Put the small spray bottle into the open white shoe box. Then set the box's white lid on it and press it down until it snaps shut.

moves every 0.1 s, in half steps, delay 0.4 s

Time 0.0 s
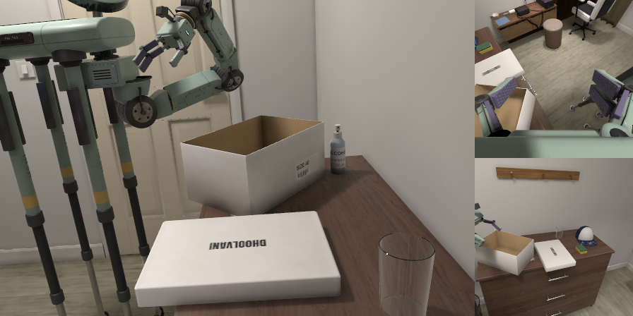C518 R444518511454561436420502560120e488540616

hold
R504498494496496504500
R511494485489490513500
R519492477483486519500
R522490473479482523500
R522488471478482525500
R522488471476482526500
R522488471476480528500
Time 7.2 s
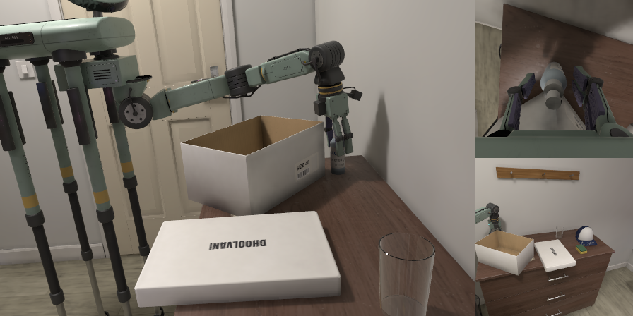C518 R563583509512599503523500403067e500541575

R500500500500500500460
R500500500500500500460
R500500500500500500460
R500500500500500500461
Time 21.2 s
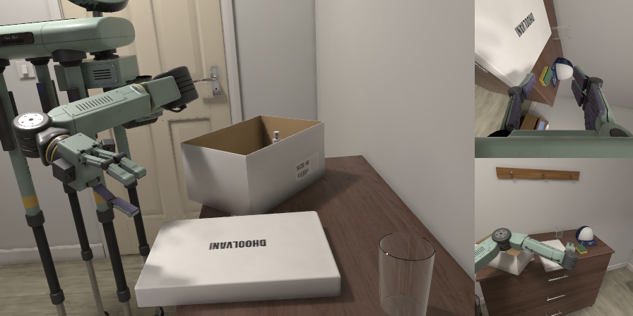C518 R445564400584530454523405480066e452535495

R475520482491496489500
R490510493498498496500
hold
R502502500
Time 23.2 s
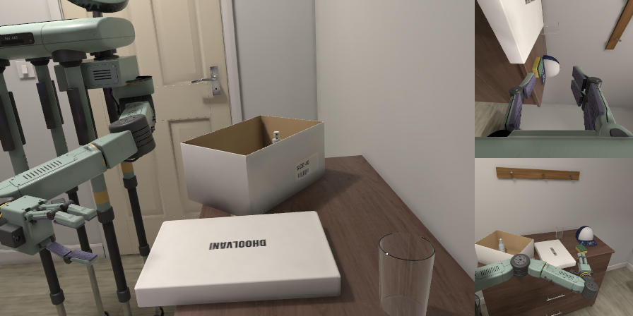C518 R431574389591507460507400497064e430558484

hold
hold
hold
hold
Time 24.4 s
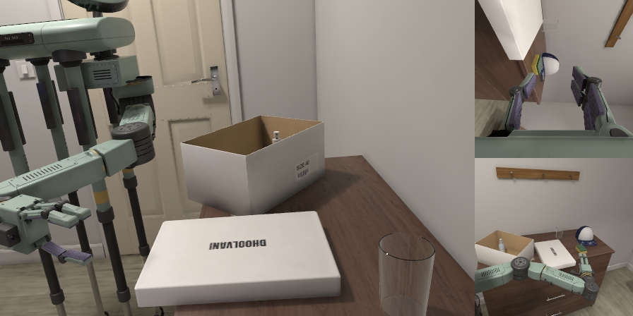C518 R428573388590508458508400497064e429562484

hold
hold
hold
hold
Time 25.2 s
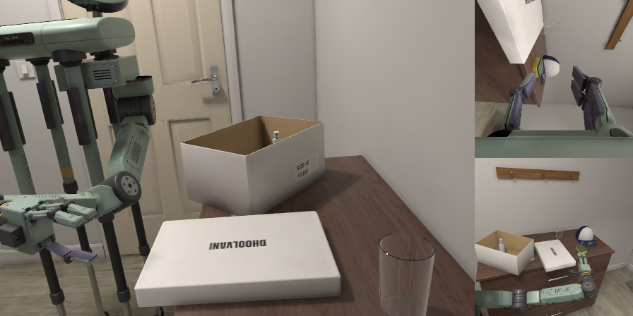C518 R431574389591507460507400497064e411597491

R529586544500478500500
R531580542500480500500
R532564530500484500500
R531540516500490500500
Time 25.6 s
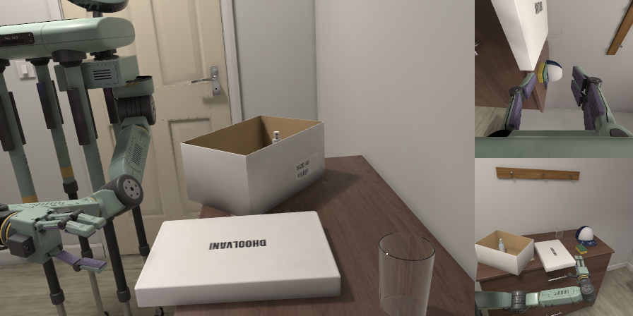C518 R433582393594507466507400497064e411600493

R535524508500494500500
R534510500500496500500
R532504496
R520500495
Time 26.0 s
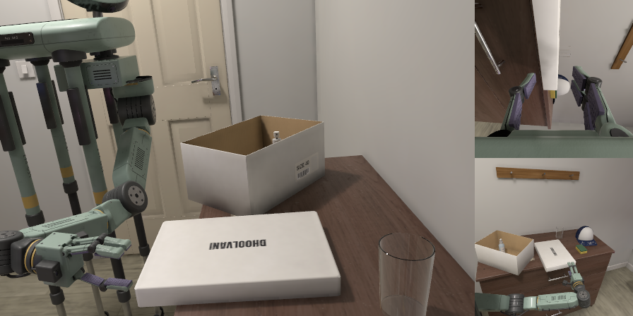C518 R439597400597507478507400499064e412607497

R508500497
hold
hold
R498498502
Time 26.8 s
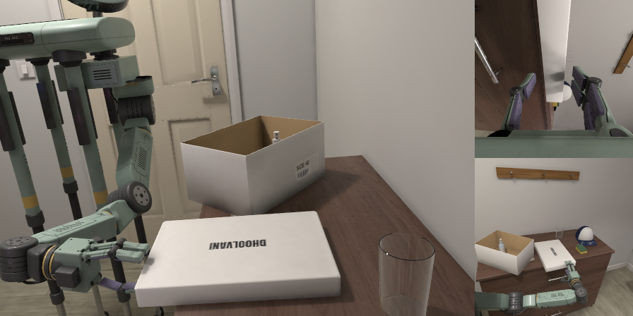C518 R447599400598507480507400499064e415607497

R500500500500500500460
R500500500500500500460
R500500500500500500464
hold
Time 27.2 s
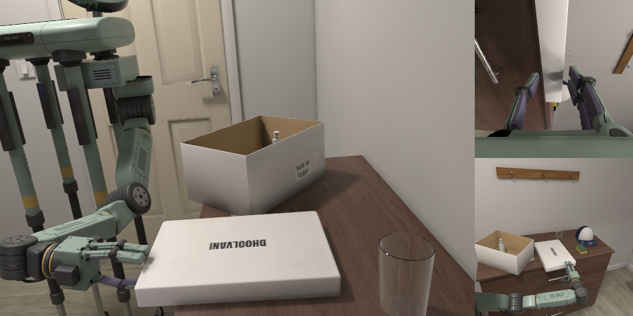C518 R446598400598507480507400499048e414608497

hold
hold
hold
hold
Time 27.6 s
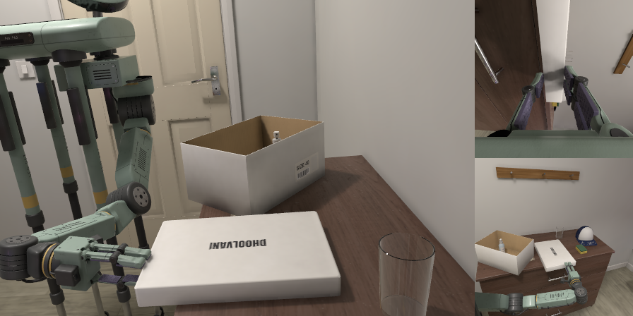C518 R446598401598507480507400499035e415608497

R500466500
R500430500
R500402500
R500396500
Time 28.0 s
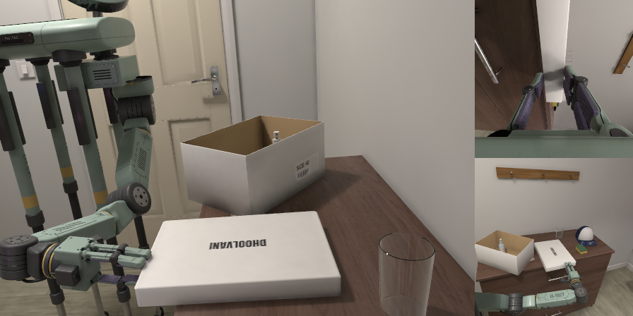C518 R446598401598507480507400499035e415608497

R500388500
R500390502
R503388508500496498500
R507394518500492498500
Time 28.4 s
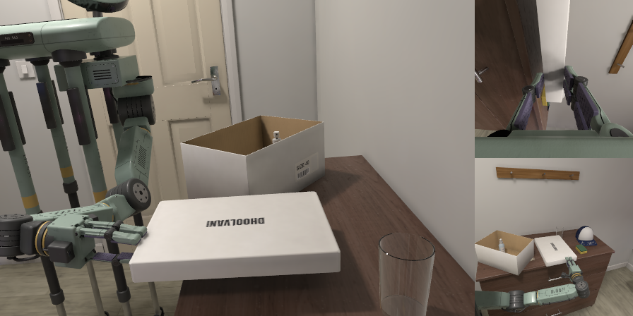C518 R446583400598508480507400499035e415604495

R516406539500482498500e495458482
R526422560500472498500e481474489
R529450574500466498500e476492496
R527472578500464498500e482500499
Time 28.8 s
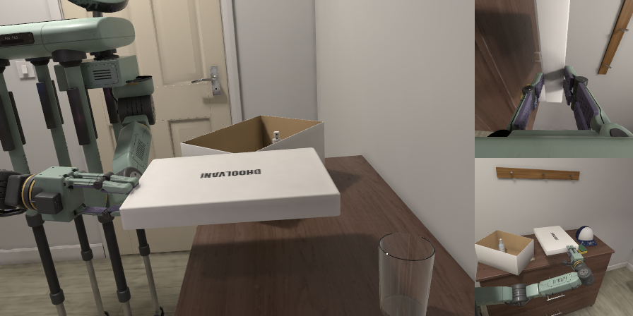C518 R447561402598507482507400499035e416594490

R525482581500462498500e484504501
R521484581500460498500e484500499
R511486579500460500500e482496497
R509484580500460498500e480498499
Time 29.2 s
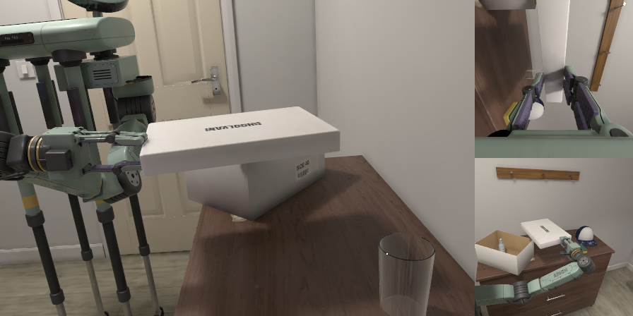C518 R452546416600507505507400501035e413589488

R515484581498460498500e478500499
R527486582496462498500e482504501
R549486577492470499500e490508503
R571488574488476499500e494510504
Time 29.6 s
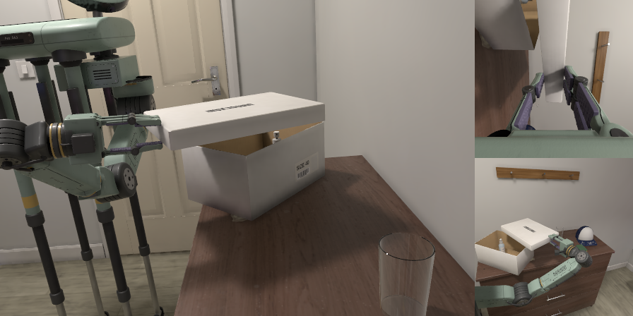C518 R456542433594508532507400503035e409588488

R585490569486480499500e492502501
R586490563486484499500e492496499
R575492551488488497500e504496498
R557496539492490497500
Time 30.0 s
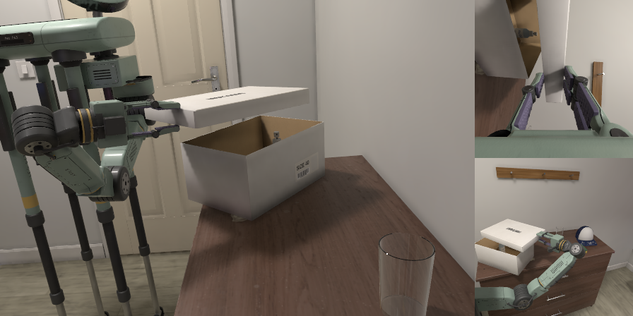C518 R465539450585510552506401511035e407589488

R533498522496494498500
hold
R500498500
R500500500
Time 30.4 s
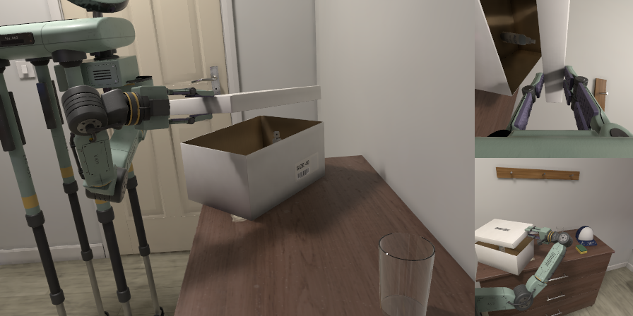C518 R479538460580515558504402519035e406589488

R502504500
R502522500
R502542502500498500500
R502552500
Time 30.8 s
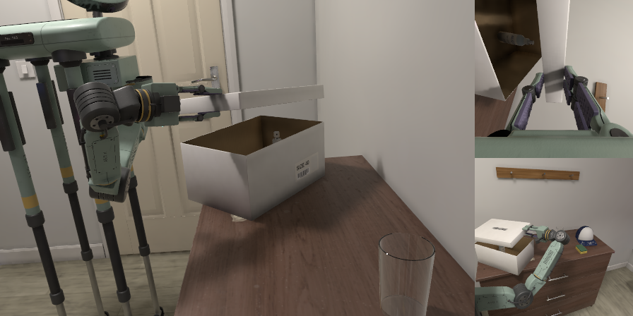C518 R482537462579515559503402521035e408588488

R502550500502498500500
R506538496
R511526489
R517512485
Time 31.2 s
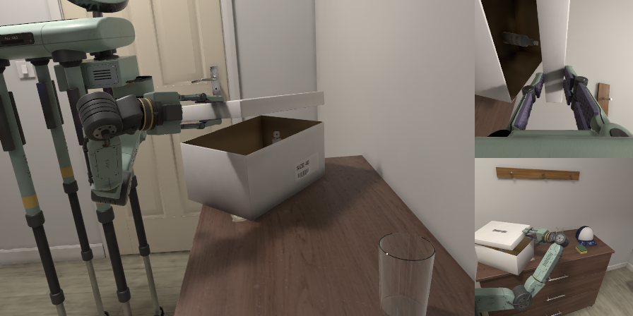C518 R482543462579515560503402521035e408591489

R517504483
R513504487502502504500
R509510489506502506500
R506514494508504507500
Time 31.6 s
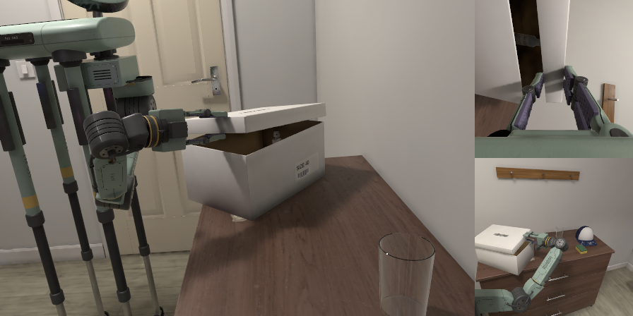C518 R484550460578515561503402520035e409596491

R502516494508504507500
R500514494508502507500
R497514492506502508500e490494497
R491508489e488490495
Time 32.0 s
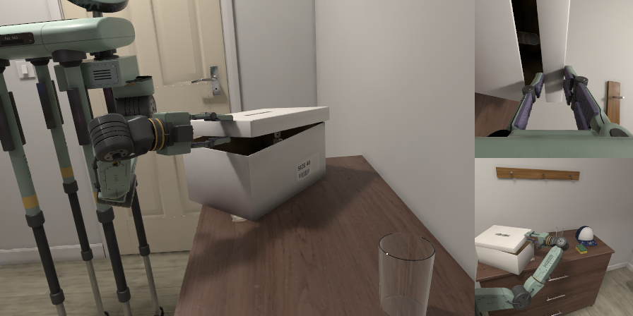C518 R487552458578516561507402517035e411594490

R485502483502502502500e484486495
R483506483502500498500e482490495
R485512485504500496500e484498499
R489522491508502496500e490516507
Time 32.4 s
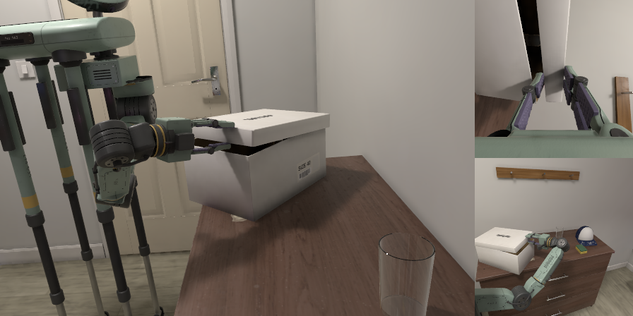C518 R487555457578517561512402513035e410594490

R494530494508500494500e497522510
R498536496509500491500
R498536496508500494500
R498532498506500496500
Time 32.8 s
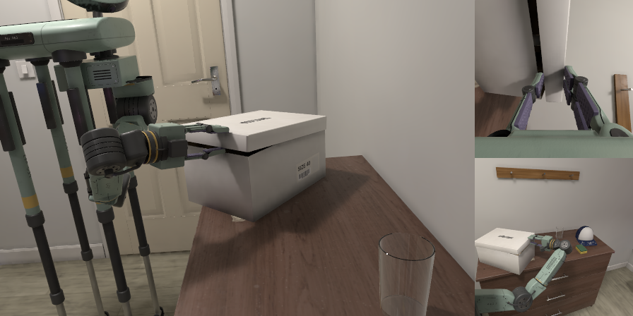C518 R483557453578515561511401511035e407592489

R500530500
R500520502
hold
hold
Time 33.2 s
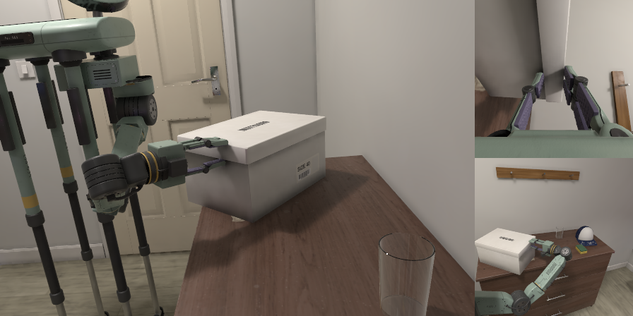C518 R483565453579507561505400504035e407599492

hold
R500500500498498500519
hold
hold
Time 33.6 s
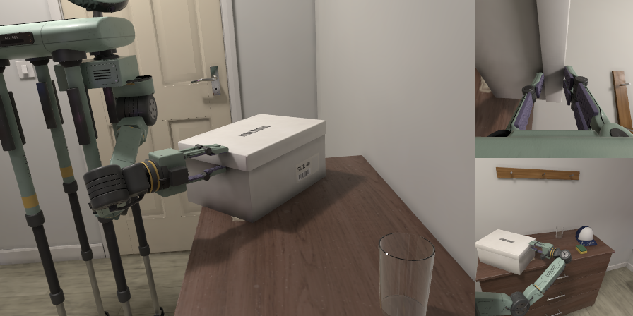C518 R483567453579507561505400504035e407600493

hold
hold
hold
R489494491500500500496
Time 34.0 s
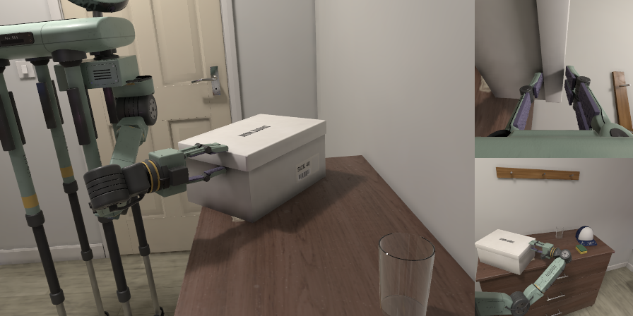C518 R483567453578507562505400505044e407600493

R468484474
R464458472500502502479
R481424489
R509410517496506506477e493468486
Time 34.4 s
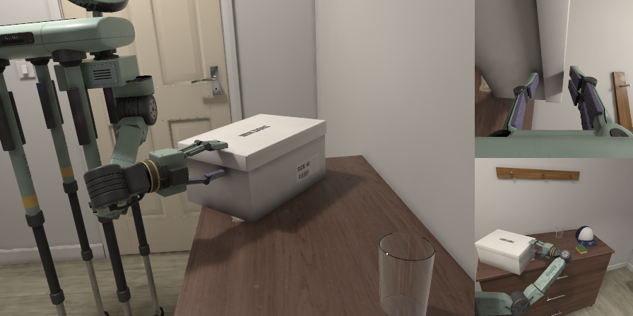C518 R482567452578507562505400505054e407599492

R531428546493512514500e484492497
R542458567491518521489e477516509
R547488577489522523500
R549506581488522525493
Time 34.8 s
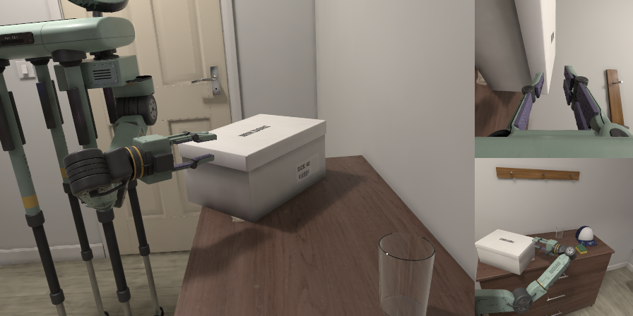C518 R478554450579509560507400506027e405591489

R549512581488524527500
R549510585488524527495
R547510583488524527500e488494499
R545510579490522527493e493480490
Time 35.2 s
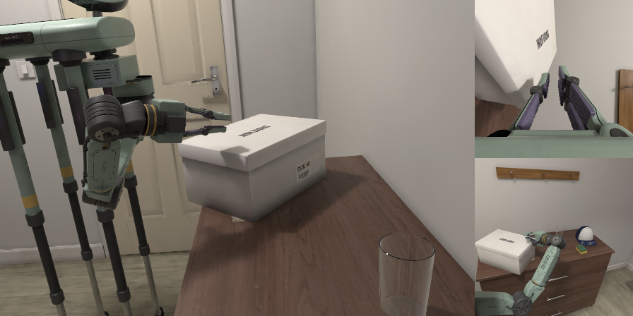C518 R486549463584525549522403511015e402594490

R545510575490520525500e501472486
R536516560491516519500
R522526539493510512500
R511534519498506506500
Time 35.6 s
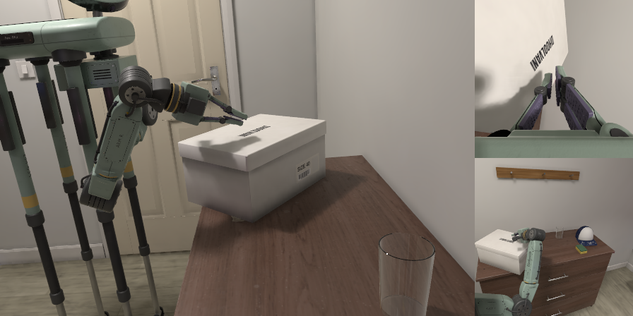C518 R497551480584545531543411514005e400596491

R504538508500502502500
R502538502
R500530500
R500530498
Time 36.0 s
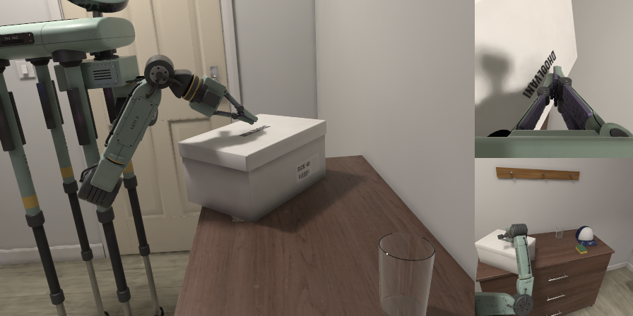C518 R503555492580557519555418514000e400592489

R500540498
R500544500e491518511
hold
hold
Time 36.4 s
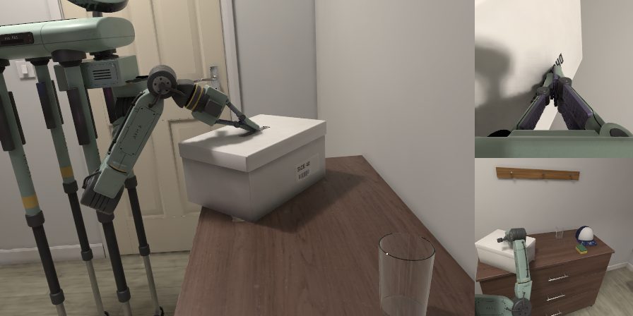C518 R503560492581556518554417513000e400597492

hold
R500508498
R498474498501500514518
R486438495
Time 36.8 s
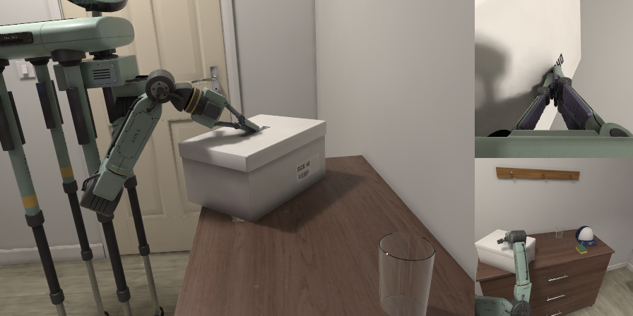C518 R503560492583553518551415513000e399600494

R470406494498500504540e496418468
R449408489500500502540e481426477
R433420484500500500540e469442488
R423424483500500500540e463450492
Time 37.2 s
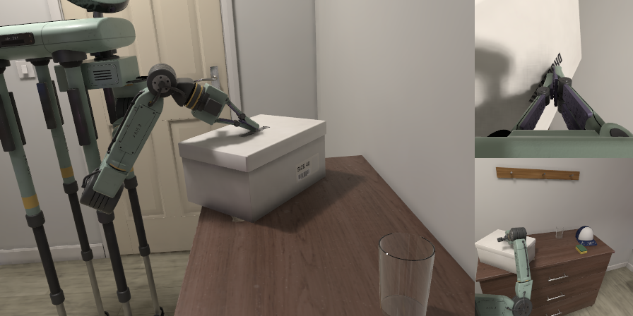C518 R503557492580557519555418513000e400596491

R423428483500498500540e466452494
R437442486500498500540
R451456487500500500540
R474476494500500500540
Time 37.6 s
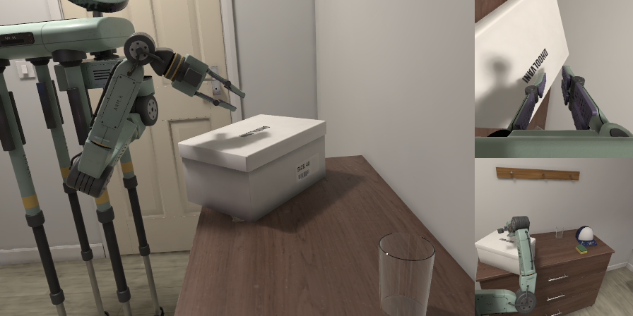C518 R491539489580557518556418513033e397582487

R492492499500500500540
R500502500500500500540
R502502500500500500538
hold
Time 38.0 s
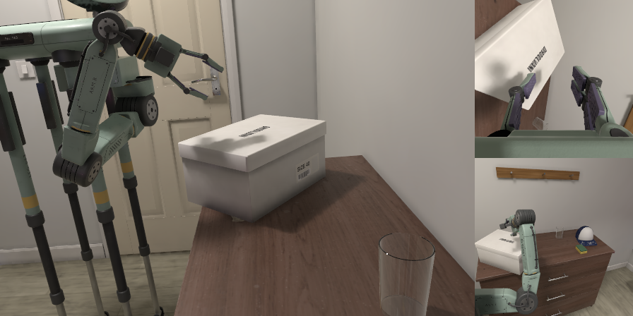C518 R479527486580557518556418513069e391573486

hold
hold
hold
hold
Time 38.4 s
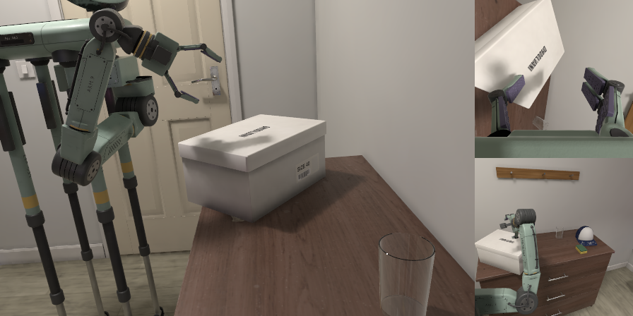C518 R479527486580557518556418513104e390573486

hold
hold
hold
hold
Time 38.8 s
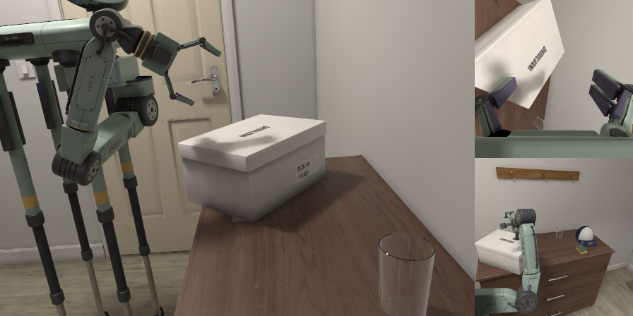C518 R479527486580557518556418513120e391573486

hold
hold
hold
hold
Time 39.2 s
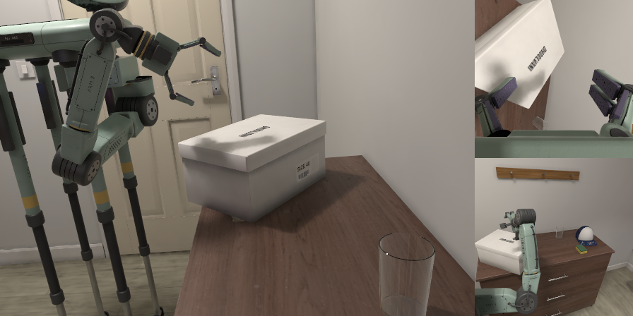C518 R479527486580557518556418513120e391573486

hold
hold
hold
hold
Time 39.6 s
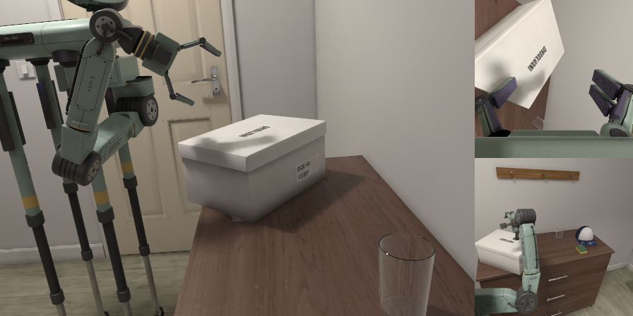C518 R479527486580557518556418513120e391573486

hold
hold
hold
hold
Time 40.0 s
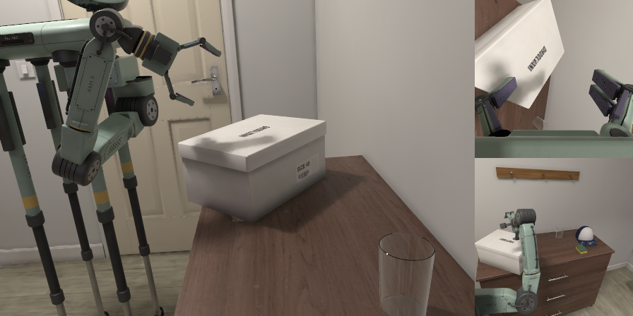C518 R479527486580557518556418513120e391573486

done
